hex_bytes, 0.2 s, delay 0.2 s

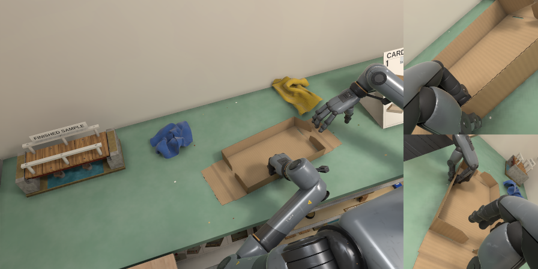R 425 931 786, -8 100 -3, -95 -9 -30, 96, tips 17 -13 122, 29 104 124, 6 107 124, -18 107 121. L 217 1006 625, -2 100 6, 34 6 -94, 0, tips 17 -39 123, 24 -51 125, 6 -50 123, -13 -48 120. Camera 1027, -5 77 63, 100 7 0

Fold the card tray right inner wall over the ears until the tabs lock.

87383A82175C80681B4977F48347FD7FE7D67F98007A58008057AE8017887EF7D980D81A84FFFF800800800800800800800800800800800800
